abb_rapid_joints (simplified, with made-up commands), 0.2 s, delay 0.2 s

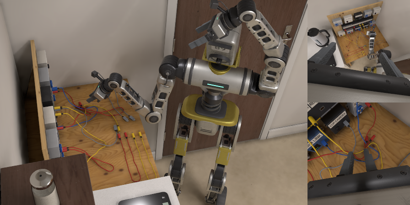R joints 7 8 71 134 -18 -104 9, 132 -598 146, -3 -65 -76, -100 4 0, 26. L joints 155 1 -85 37 -22 93 -25, 273 -103 735, 4 -74 -67, -99 6 -12, 110. Torso joints 473. Base. Camera 1516 1 1646, -69 -14 -71, -24 97 5
T_ROB_R: MoveAbsJ [7.4,7.5,71.0,133.8,-17.7,-103.6,9.0], v10, fine, tool0;
T_ROB_R: g_MoveTo 25.8;
T_ROB_L: MoveAbsJ [155.1,0.7,-85.4,37.0,-21.9,92.8,-24.8], v10, fine, tool0;
T_ROB_L: g_MoveTo 110.0;
Set_torso [472.9];
Set_base [0.0,0.0,0.0];

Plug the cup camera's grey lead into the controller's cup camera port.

T_ROB_R: MoveAbsJ [23.5,-8.2,60.2,133.9,-58.6,-101.1,28.2], v400, fine, tool0;
T_ROB_L: MoveAbsJ [155.2,0.5,-85.4,36.6,-21.9,93.0,-24.8], v10, fine, tool0;
Set_base [0.0,-0.1,0.0];
